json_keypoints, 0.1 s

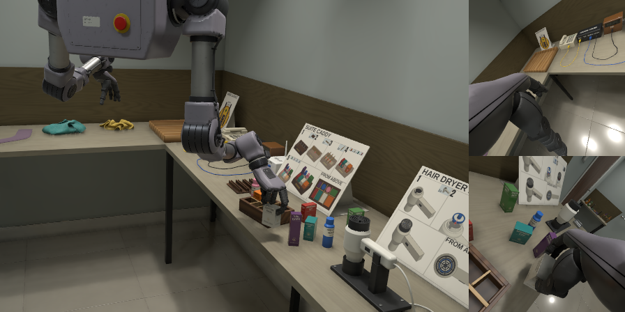R 247 -402 101, 0 0 -100, -44 -90 0, 45, tips 14 17 124, 23 77 125, 5 77 125, -12 41 57, -27 38 53. L 593 425 327, 0 0 -100, -100 0 0, 96, tips 15 12 123, 26 -105 124, 5 -106 125, -16 -106 122, -40 -102 103. Base. Camera -1123 -677 668, 92 28 -28, 31 -95 5
{"right": {"points": [246.4, -401.7, 221.0, 261.0, -372.5, 101.0, 232.0, -431.2, 101.0], "thumb": [13.8, 16.7, 124.4], "index": [23.2, 76.9, 125.4], "middle": [5.0, 77.3, 125.1], "ring": [-11.6, 41.0, 57.2], "little": [-27.3, 38.5, 52.9]}, "left": {"points": [592.5, 424.8, 446.8, 534.5, 424.8, 326.8, 650.5, 424.8, 326.8], "thumb": [15.0, 12.0, 123.1], "index": [25.9, -105.4, 124.4], "middle": [5.0, -106.2, 125.3], "ring": [-16.1, -106.3, 121.7], "little": [-39.7, -102.0, 103.2]}, "base": [0.0, 0.0, 0.000]}

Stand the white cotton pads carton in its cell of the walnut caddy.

{"right": {"points": [246.2, -401.7, 223.1, 257.5, -379.2, 103.1, 235.1, -424.5, 103.1], "thumb": [18.4, 53.4, 112.8], "index": [21.3, 57.1, 121.3], "middle": [5.0, 58.7, 119.2], "ring": [-11.5, 41.4, 56.9], "little": [-27.2, 38.9, 52.1]}, "left": {"points": [592.6, 424.8, 446.5, 534.6, 424.8, 326.5, 650.6, 424.9, 326.5]}}
